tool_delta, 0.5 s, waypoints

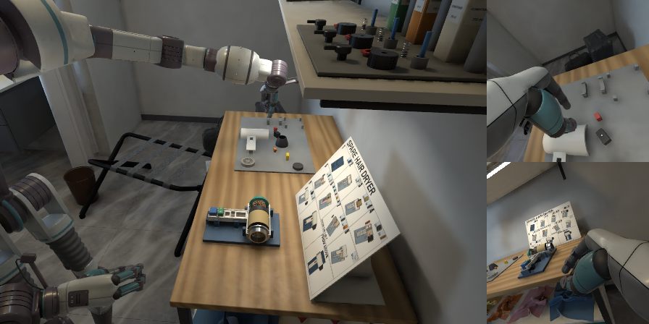R -272 661 481, 40 50 77, 92 -25 -32, 6, tips 22 45 153, 30 71 155, 6 71 154. L 132 601 1344, 0 100 -1, 31 -1 -95, 11, tips 22 -36 154, 23 -81 155, 8 -54 93. Base. Camera 728, 1 56 83, 100 -2 0

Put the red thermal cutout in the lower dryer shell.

R500500500500500500501t500501499i500500500m500500500 L543497558500500495499t500500500i500500500 B500500500
